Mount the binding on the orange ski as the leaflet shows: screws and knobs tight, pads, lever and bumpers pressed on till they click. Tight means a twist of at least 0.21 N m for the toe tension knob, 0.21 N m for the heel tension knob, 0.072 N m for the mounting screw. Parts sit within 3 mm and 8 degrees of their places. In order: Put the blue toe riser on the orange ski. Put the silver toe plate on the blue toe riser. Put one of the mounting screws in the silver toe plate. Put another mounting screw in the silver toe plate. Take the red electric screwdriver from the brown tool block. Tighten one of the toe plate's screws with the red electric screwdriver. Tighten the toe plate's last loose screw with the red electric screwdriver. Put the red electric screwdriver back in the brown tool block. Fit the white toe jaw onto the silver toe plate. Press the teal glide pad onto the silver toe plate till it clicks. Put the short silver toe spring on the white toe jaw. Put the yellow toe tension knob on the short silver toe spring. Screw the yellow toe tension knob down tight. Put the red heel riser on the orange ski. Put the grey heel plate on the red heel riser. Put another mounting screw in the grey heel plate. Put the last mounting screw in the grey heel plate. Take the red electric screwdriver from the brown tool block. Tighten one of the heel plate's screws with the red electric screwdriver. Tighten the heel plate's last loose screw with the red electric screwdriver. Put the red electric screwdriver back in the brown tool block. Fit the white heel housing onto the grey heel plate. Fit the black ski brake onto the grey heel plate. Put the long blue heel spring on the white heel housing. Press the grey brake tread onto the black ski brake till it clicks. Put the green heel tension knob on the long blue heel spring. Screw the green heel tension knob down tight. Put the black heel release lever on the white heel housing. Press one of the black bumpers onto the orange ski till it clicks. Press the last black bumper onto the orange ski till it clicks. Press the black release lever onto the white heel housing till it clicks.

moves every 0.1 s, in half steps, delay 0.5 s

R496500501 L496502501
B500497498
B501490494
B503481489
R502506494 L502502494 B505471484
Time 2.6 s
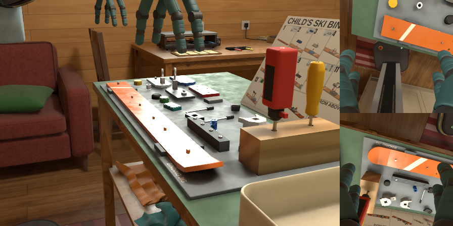C518 R500518414500600500443500582112t519434631i519566631m481566631r481434631e473471485 L452519567500600500557500418112t519566631i519434631m481434631r481566631e397486617

B505462479
B506454474
B506449471
B507446469
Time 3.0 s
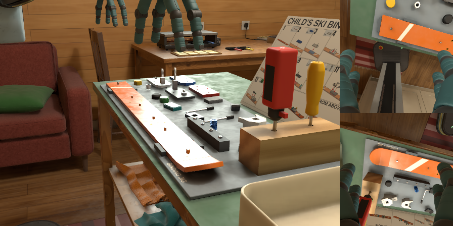C518 R500517409500600500444500583112t519434631i519566631m481566631r481434631e475471480 L454519563500600500556500417112t519566631i519434631m481434631r481566631e401486613

B507444468
B507443467
B507445468
B506448470
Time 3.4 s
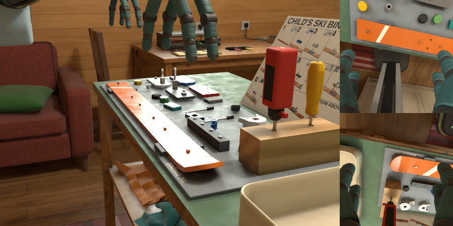C518 R504518389500600500449500586112t519434631i519566631m481566631r481434631e482471465 L468519545500600500551500414112t519566631i519434631m481434631r481566631e415486601

B506454474
B505461479
R476480524 B504470483
B503479487
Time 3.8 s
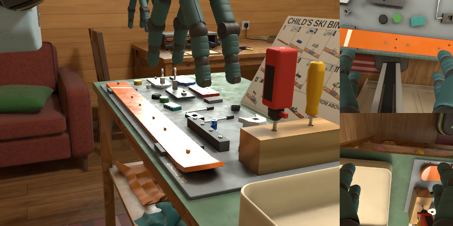C518 R506520349500600501459499591112t519434631i519566631m481566631r481434631e494471430 L487519508500600501541501409112t519566631i519434631m481434631r481566631e443486573

B502488492
R501504502
hold
R492494512
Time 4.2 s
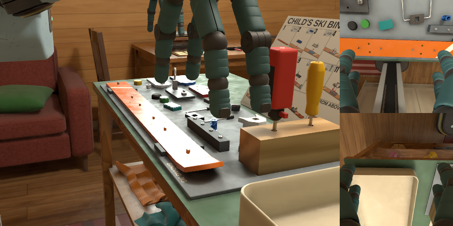C518 R508518333500600500464500593112t519434631i519566631m481566631r481434631e498469418 L498519493500600500536500407112t519566631i519434631m481434631r481566631e453487563

hold
hold
L499502498
hold
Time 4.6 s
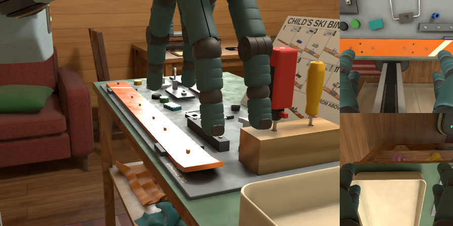C518 R507519326500600501466500594112t519434631i519566631m481566631r481434631e500469409 L500519486500600501534501406112t519566631i519434631m481434631r481566631e458487556

hold
hold
hold
hold
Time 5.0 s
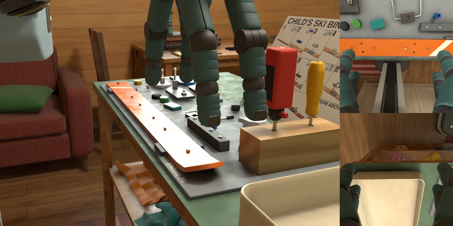C518 R507518327500600500466500594112t519434631i519566631m481566631r481434631e500469409 L500519487500600500534500406112t519566631i519434631m481434631r481566631e458487555

hold
L497510522500492500500t500488500i500512500m500512500r500488500e512484466
L500520548500480500500e501476490
L505534585500464500500t500489500i500511500m500511500r500489500e489472515
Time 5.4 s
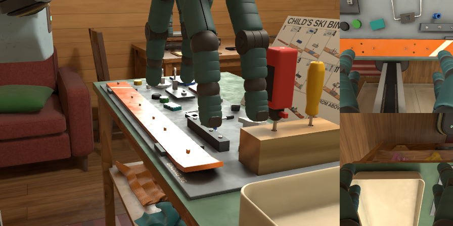C518 R507518327500600500466500594112t519434631i519566631m481566631r481434631e500469409 L500519487500600500534500406112t519566631i519434631m481434631r481566631e458487556

L509546614500452500500t500489499i500510499m500510499r500490499e479480533
L514554634498442499500t500495500i500503500m500503500r500497500e475494541
L516562647498438499500t500491501i500514501m500514501r500486501
L517564651500434500500t500496500i500504500m500504500r500496500
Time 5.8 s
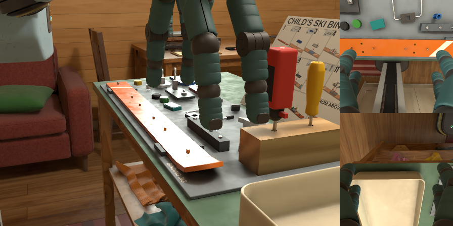C518 R507518327500600500466500594112t519434631i519566631m481566631r481434631e500469409 L500520489500600501537501407099t519557632i519442632m481442632r481558632e457486558

L517566656500434500500i500504500m500504500r500496500
L515564655502434501500t500495500i500508500m500508500r500492500
L515566655502434501500t500482499i500527497m500527497r500473497
L516566653502432499500t500501500i500500499m500500499r500500499
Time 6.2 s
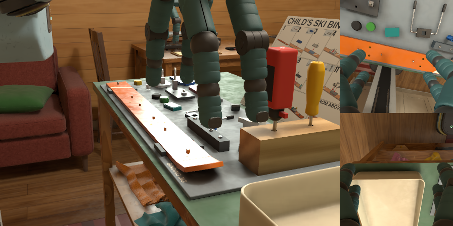C518 R507518327500600500466500594112t519434631i519566631m481566631r481434631e500469409 L502526504500600500558500418083t519549631i519449631m481449631r481551631e452485567

L516566653501432498500r500506499
L517566656501432498500i500486500m500486500
L517566656500434500500
L517564656500434500500
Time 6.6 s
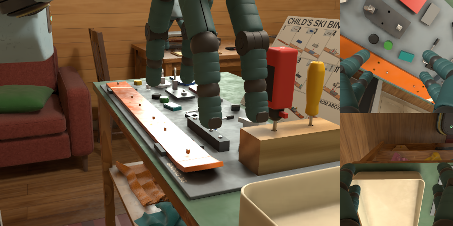C518 R507518327500600500466500594112t519434631i519566631m481566631r481434631e500469409 L505536528500600500583500444069t519543631i519457632m481457632r481543632e442489578

L516566653502434501500
L516564647502436499500
L514560638502438499500
L513550615502450499500
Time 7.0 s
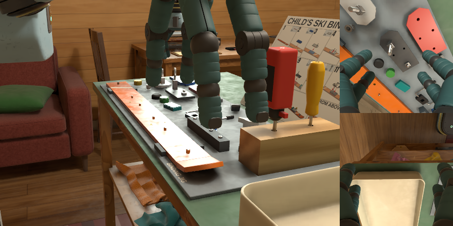C518 R507518327500600500466500594112t519434631i519566631m481566631r481434631e500469409 L509547555500600499598500481072t519545631i519456631m481456631r481543631e434494585

L509538586502462499500
L507524552502476499500
hold
hold
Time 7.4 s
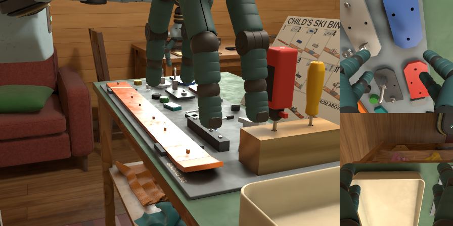C518 R507518327500600500466500594112t519434631i519566631m481566631r481434631e500470409 L512556575499600499599501512073t519545631i519456631m481456631r481544631e433497585

R494500505
hold
L499502502
hold
